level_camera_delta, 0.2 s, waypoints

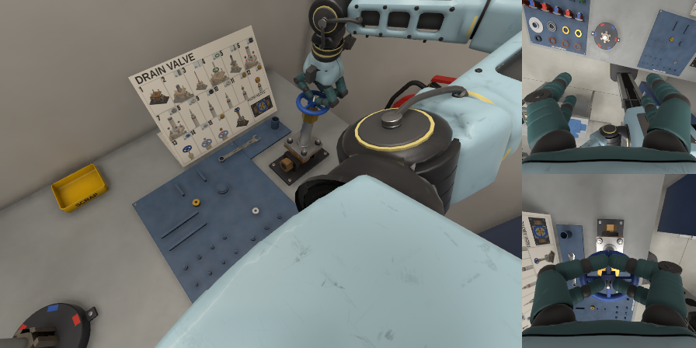R 147 419 487, 10 99 12, 67 2 -74, 0, tips 19 -7 109, 19 6 108, -19 12 109, -19 -13 109. L -417 88 -49, 0 100 0, 61 0 79, 100, tips 19 58 131, 19 -58 131, -19 -58 131, -19 58 131. Base. Head -52 58. Camera 668, 0 85 53, 100 0 0

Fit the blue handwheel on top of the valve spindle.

R500488501500500500506t500493501i500507501m500503500r500498500 L500500500500500500499t500500500i500500500m500500500r500500500 B500500500
